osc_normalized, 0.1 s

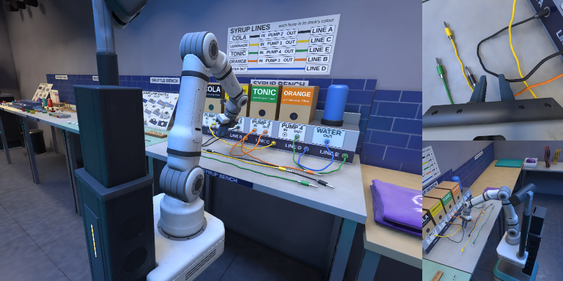R 496 200 96, 9 49 -87, 98 -18 1, 23. Base. Camera -331 -458 348, 72 64 -27, 67 -74 4

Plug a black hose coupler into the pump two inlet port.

[-0.070, 0.023, -0.035, 0.003, 0.005, 0.113, 0.58, 0.000, 0.000, 0.000]
